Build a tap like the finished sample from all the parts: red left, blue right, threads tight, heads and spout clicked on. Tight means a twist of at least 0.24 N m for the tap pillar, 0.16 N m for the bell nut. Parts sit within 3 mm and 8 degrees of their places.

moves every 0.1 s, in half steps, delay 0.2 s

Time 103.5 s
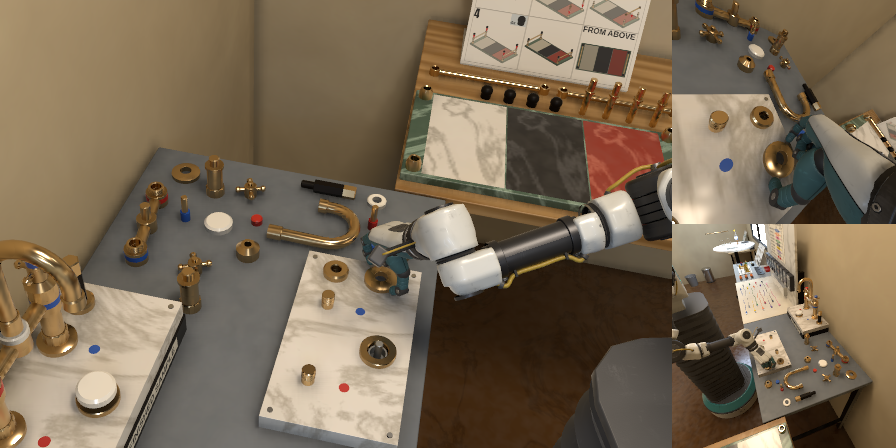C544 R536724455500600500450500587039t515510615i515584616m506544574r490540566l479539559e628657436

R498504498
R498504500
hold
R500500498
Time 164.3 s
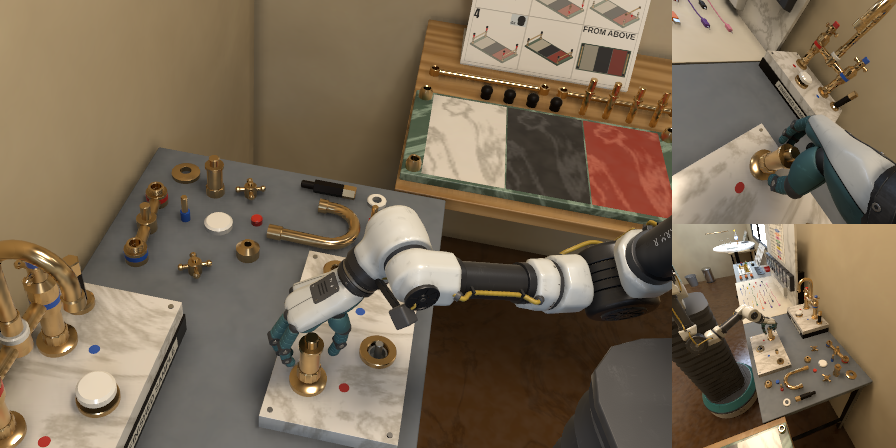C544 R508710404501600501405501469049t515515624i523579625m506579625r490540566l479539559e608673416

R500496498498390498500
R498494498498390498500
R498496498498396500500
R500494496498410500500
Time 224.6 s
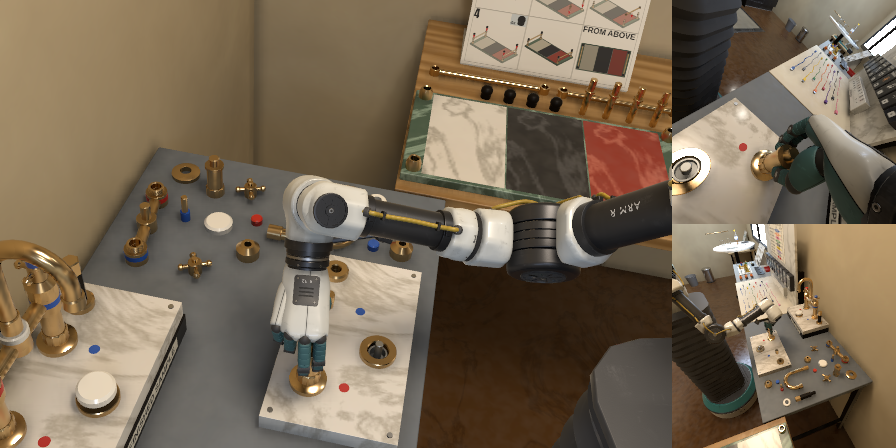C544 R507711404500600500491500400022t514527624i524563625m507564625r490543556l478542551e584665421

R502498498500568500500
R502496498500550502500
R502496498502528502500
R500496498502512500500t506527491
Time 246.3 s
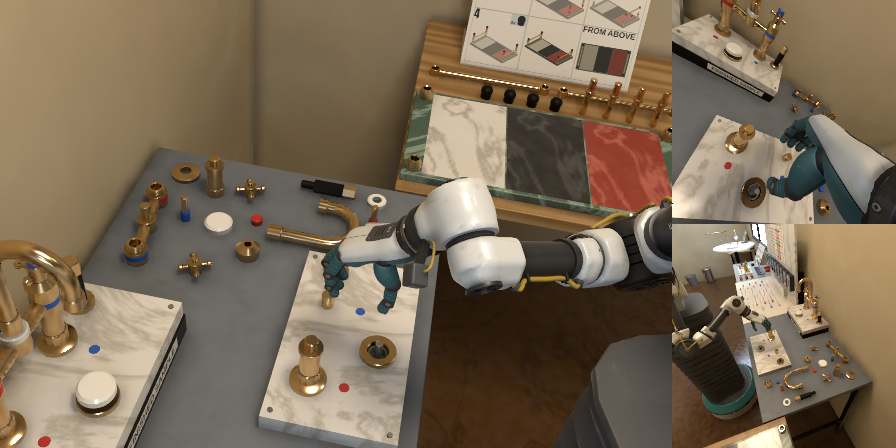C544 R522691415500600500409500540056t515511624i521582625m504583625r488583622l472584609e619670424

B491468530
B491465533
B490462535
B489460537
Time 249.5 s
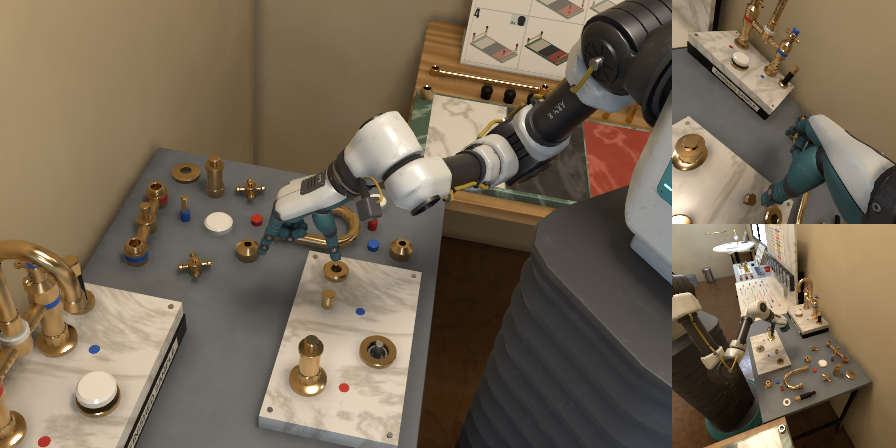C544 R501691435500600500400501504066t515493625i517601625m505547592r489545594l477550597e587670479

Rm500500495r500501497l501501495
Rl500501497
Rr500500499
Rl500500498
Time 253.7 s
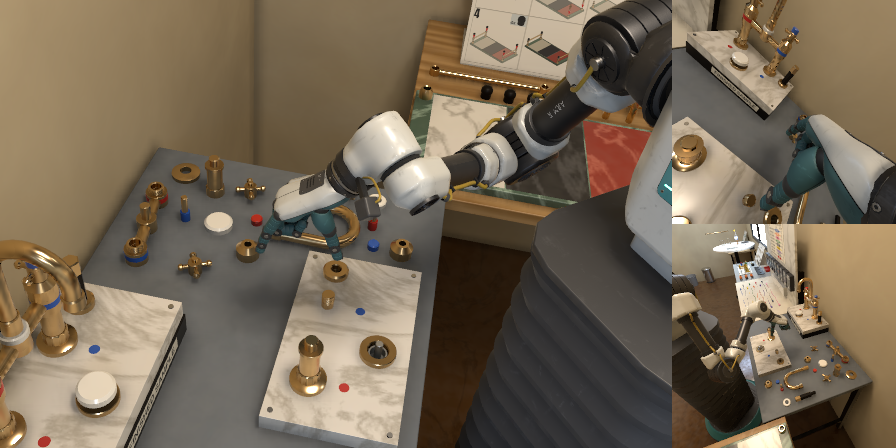C544 R500691436500600499400501505065t515491624i515598625m506544574r490540566l478539559e586670479

R426494542502526500500t500509500i500497500
R416494550502528500500i500490500m500500499r500500499
R412494556502528500500t500503500i500498500m500500501r500501500
R414492558502526502500t500509500i500491500m500500499r500500499
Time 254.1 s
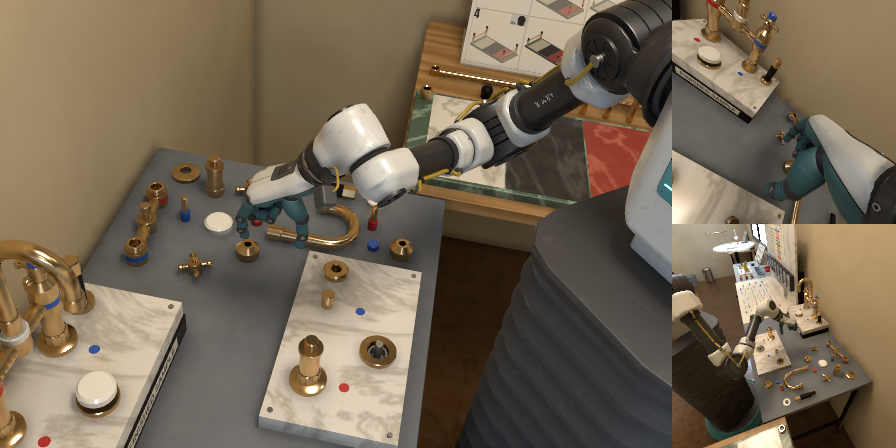C544 R488691443501600500402501519045t515505625i515587626m506544574r490540566l478539559e577666483

R420492564502524502500t500501500i500504500m500500501r500500501
R428492570500522502500
R436492574500518502500
R438492574502514502500
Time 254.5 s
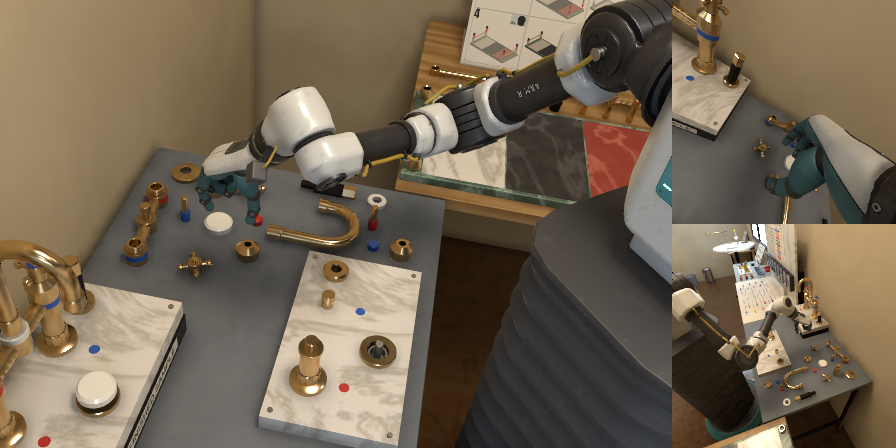C544 R471690456501600500407501536037t515511625i515582626m506544574r490540566l478539559e565661484

R436494574502510502500
R436498574502510504500
R438498580502510504500
R444498584502508502500
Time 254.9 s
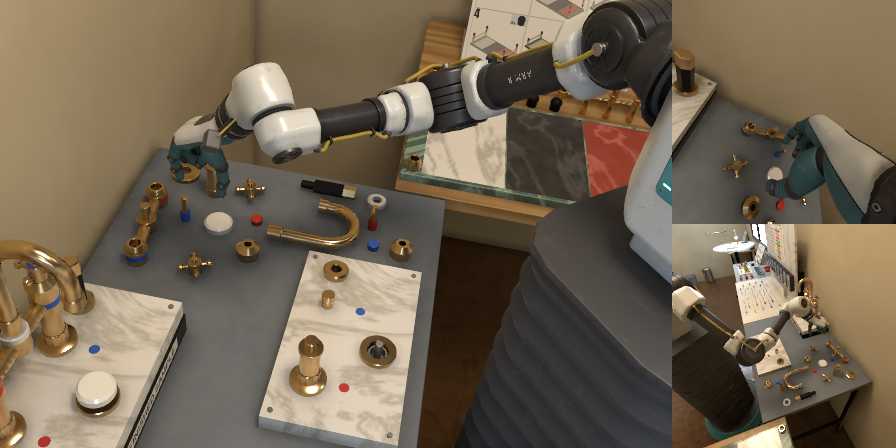C544 R458690471500600500410500545042t515508625i515586626m506544575r490540567l478539559e557654486

R452498590502506502500
R460498596500504502500
R474496598500504502500
R486494598
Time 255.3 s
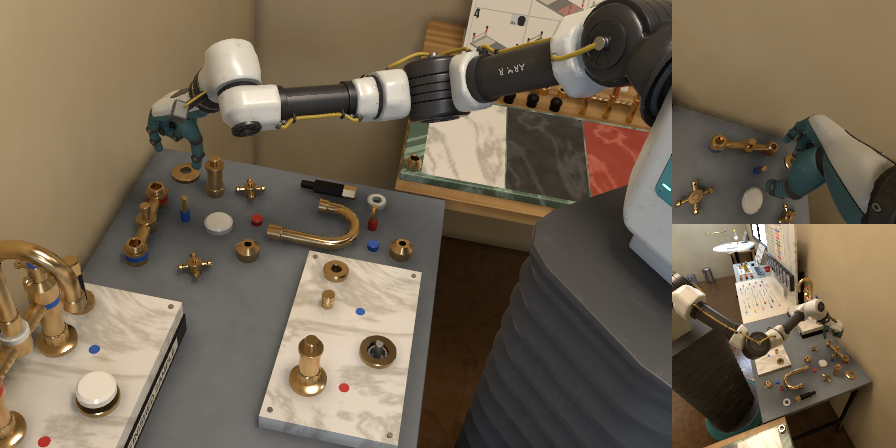C544 R448690486500600501413499549042t515508625i515586626m506544575r490540567l478539559e550650485

R494494600
R498492602502500502500
R500492594
R500494580
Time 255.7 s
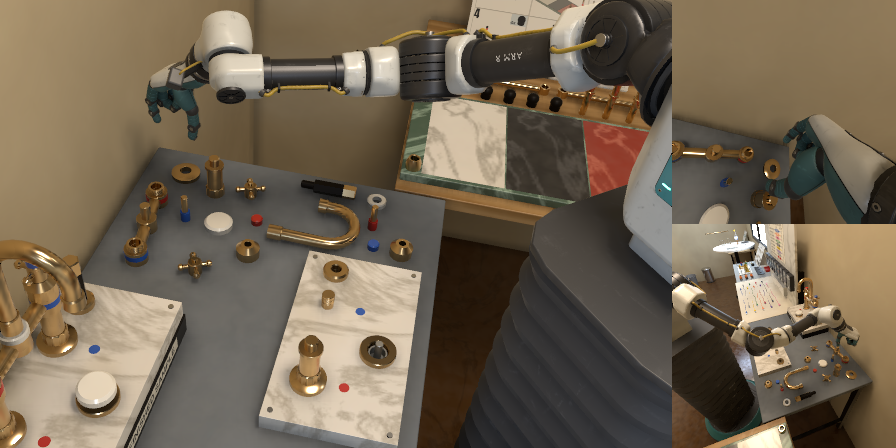C544 R443690509499600500414499551042t515508625i515586626m506544575r490540567l478539559e547643489

R500496558
R502496536
R504496516
hold
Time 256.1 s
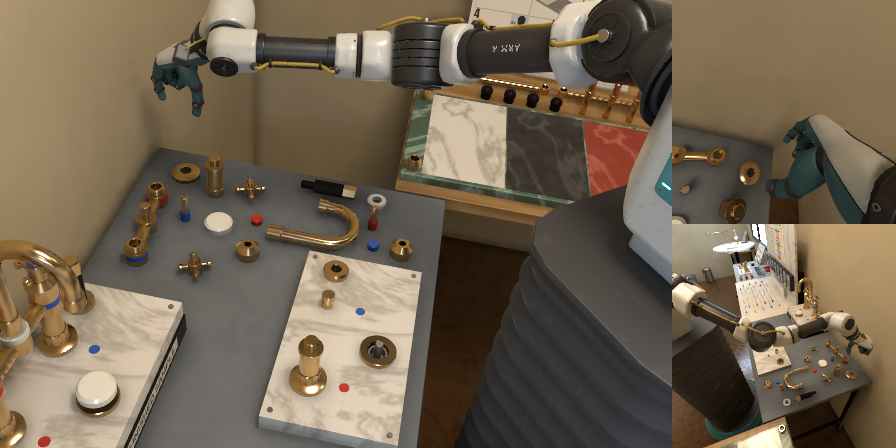C544 R443690524499600500414499551042t515508625i515586626m506544575r490540567l478539559e544638489

R504494498
hold
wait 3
R506494496
hold
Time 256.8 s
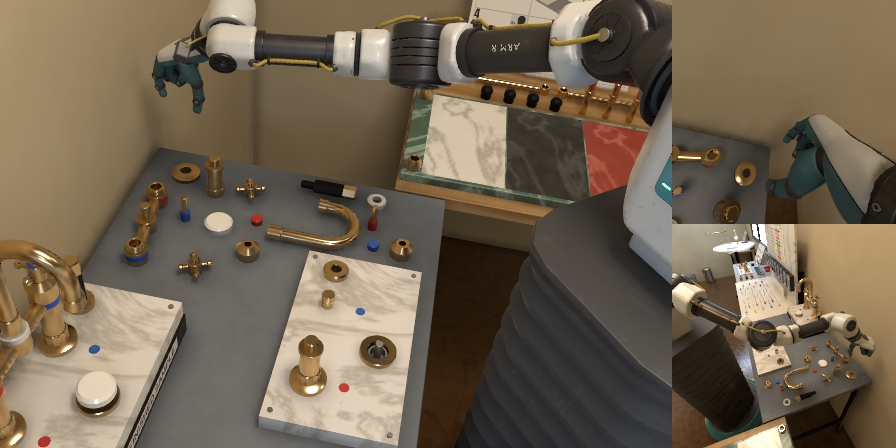C544 R443689525499600501414498551042t515508625i515586626m506544575r490540567l478539559e543638489

R506494498
hold
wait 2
R506506500e496512496
R506524500e496528496
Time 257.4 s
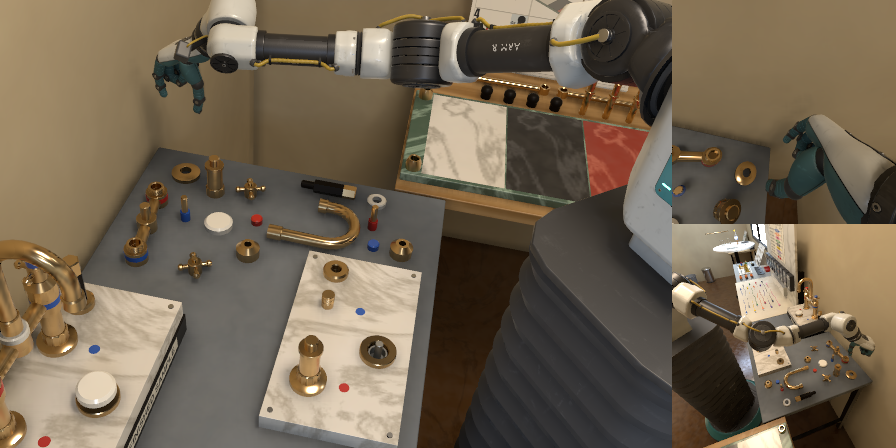C544 R443689525499600501414498551042t515508625i515586626m506544575r490540567l478539559e543637489

R506546498e494546492
R504550496e492550490
R502542498e492546492
R502536498e494542496
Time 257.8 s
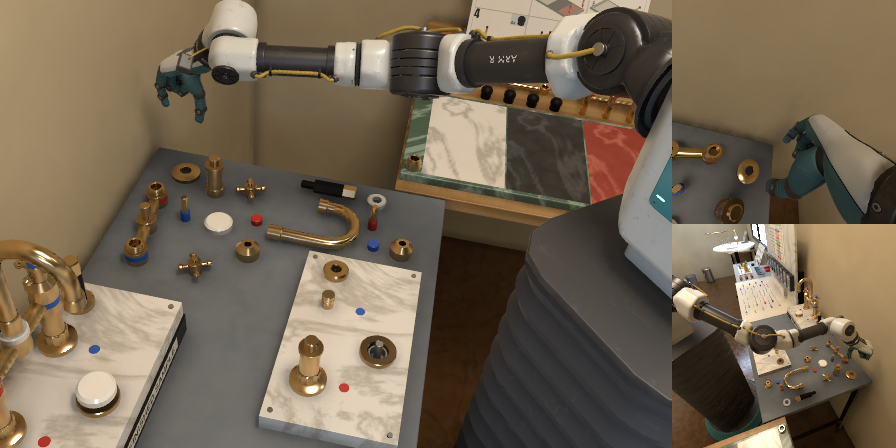C544 R443696525499600501414498551042t515508625i515586626m506544575r490540567l478539559e544642489

R504536498e496542498
R504536496e496542500
R504536498e496542500
R504534498e496542500
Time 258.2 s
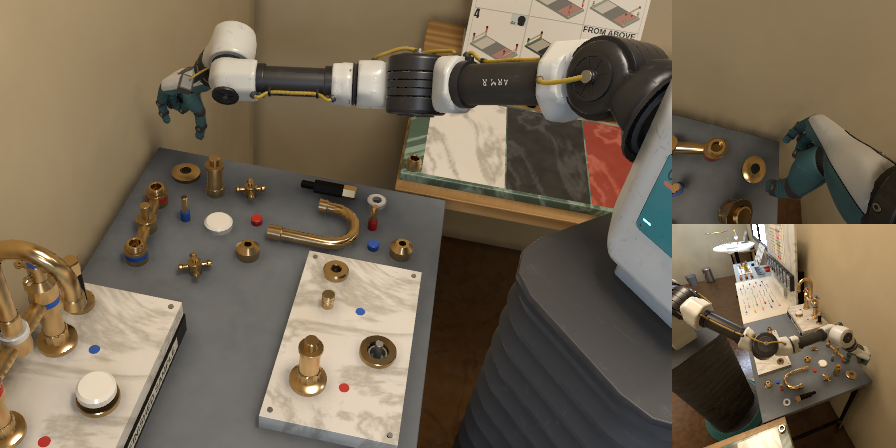C544 R443705525499600501414498551042t515508625i515586626m506544575r490540567l478539559e543651489

R504534498e496540502
R504530498e498538504
R504520496e500532508
R504504498
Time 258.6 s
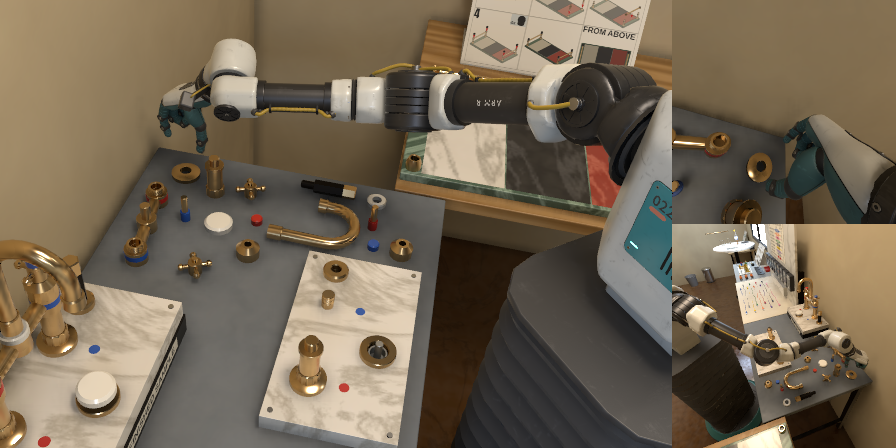C544 R443713525499600501414498551042t515508625i515586626m506544575r490540567l478539559e544659490

R504494498
hold
hold
hold
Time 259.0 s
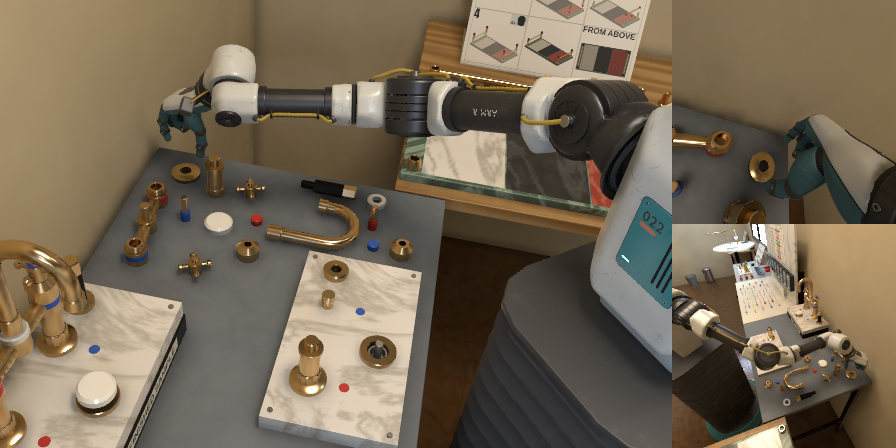C544 R443715525498600501414498551042t515508625i515586626m506544575r490540567l478539559e544662492

R504504498
R504510498
R504520498
R502530498
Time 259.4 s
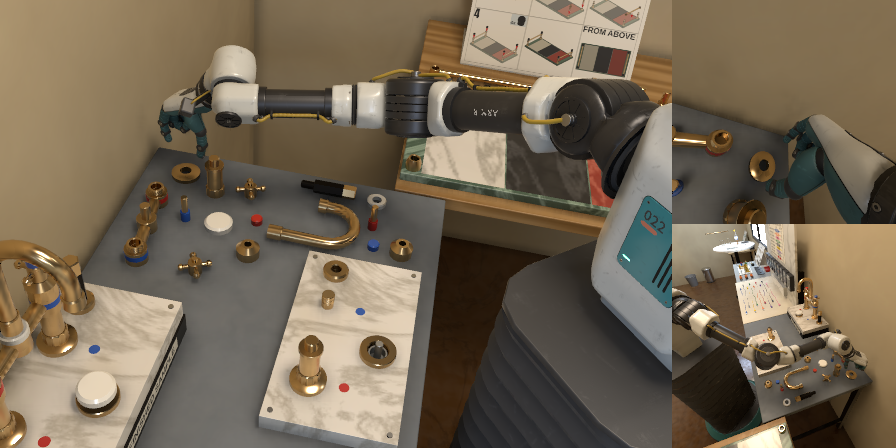C544 R443716525499600501414498551042t515508625i515586626m506544575r490540567l478539559e544663492

R502540500
R504544502
R504542502
R504538502
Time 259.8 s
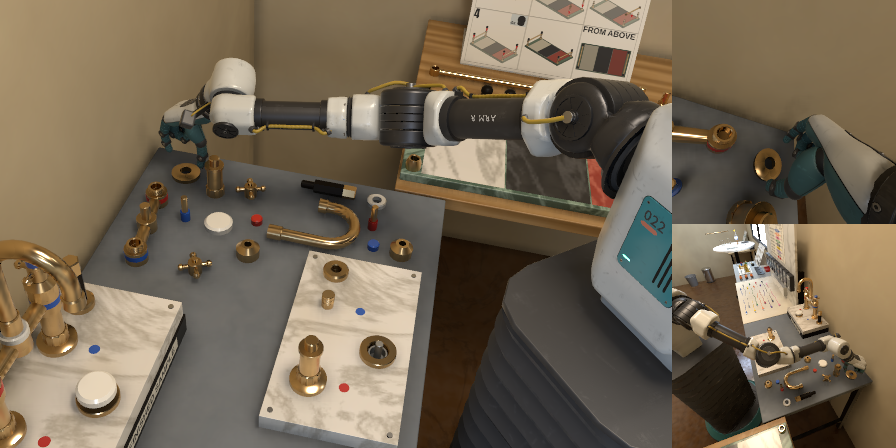C544 R443723526499600501414499551042t515508625i515586626m506544575r490540567l478539559e542666488

R504526500
R504514500
R504504498500500500500
hold
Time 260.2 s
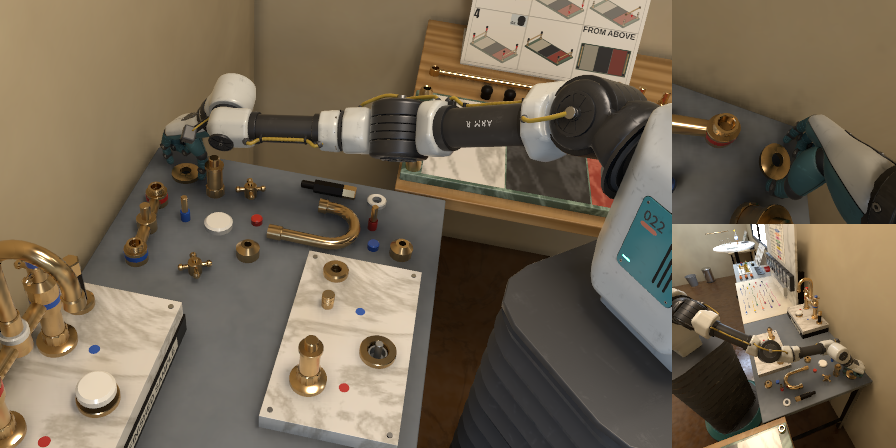C544 R443730526499600501414499551042t515508625i515586626m506544575r490540567l478539559e539668482

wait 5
R506494498
hold
hold
R508494494
R508494490
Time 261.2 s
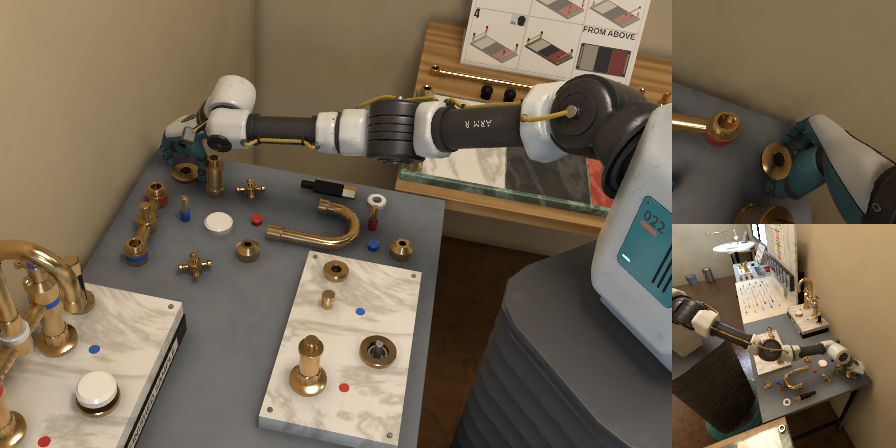C544 R443731527499600501414499551042t515508625i515586626m506544575r490540567l478539559e537668481

hold
R506496496
R506498498
hold
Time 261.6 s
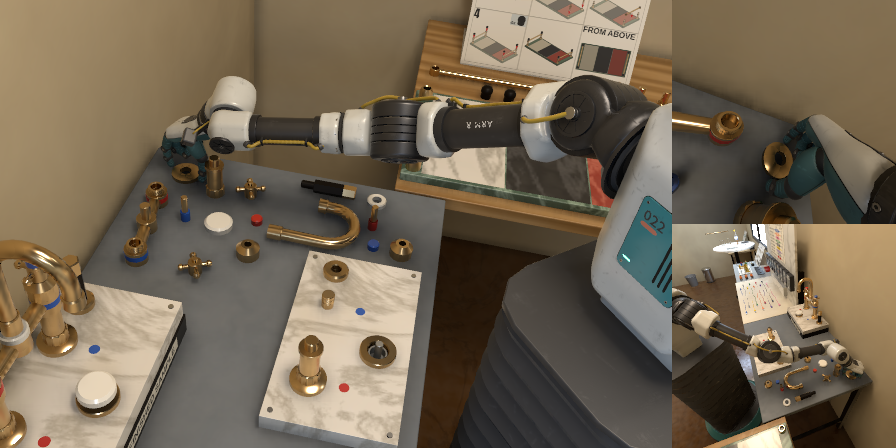C544 R443731526499600501414499551042t515508625i515586626m506544575r490540567l478539559e539668482

R504498496
hold
hold
Rt501499499
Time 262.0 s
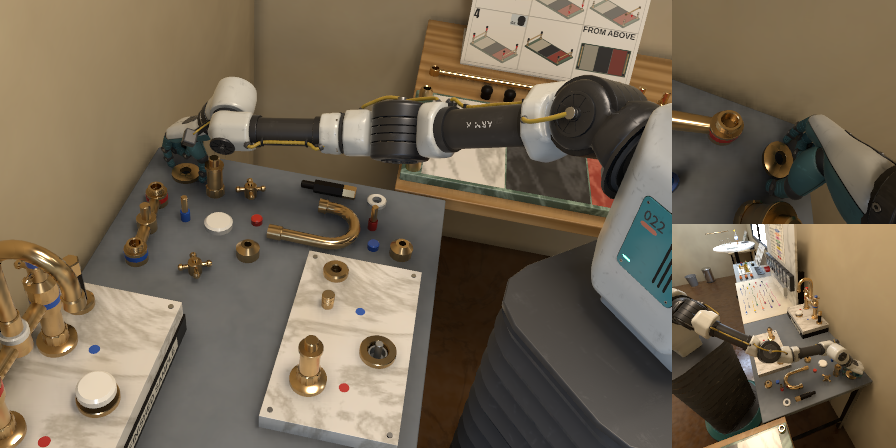C544 R443731526499600501414499551042t515508625i515586626m506544575r490540567l478539559e539668482

hold
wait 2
Rt500512500i500489500
Rt500513501
Rt500513501i500489500
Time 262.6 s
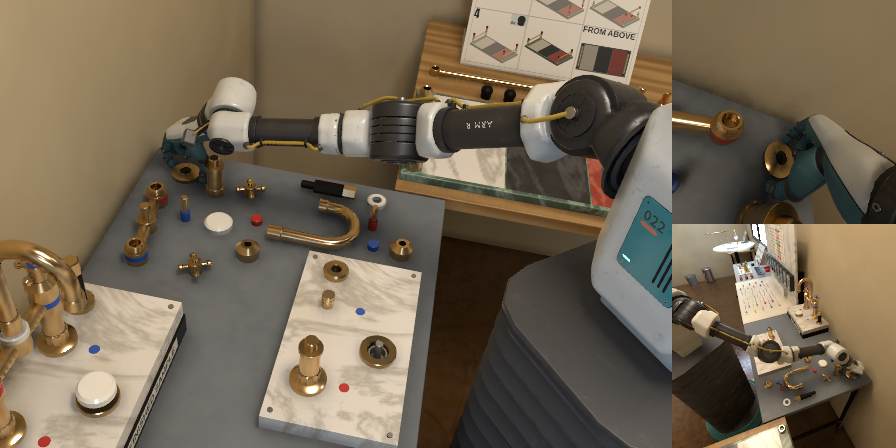C544 R443731526499600500414499551043t515507624i515586626m506544575r490540567l478539559e539668482

Rt500501500i500498499r500500499
Rt500505499i501493499m500500498r500500498l501500499
Rt500510498i501488498m500500497r500500497l501500497
Rt500513498i501487498r500500497
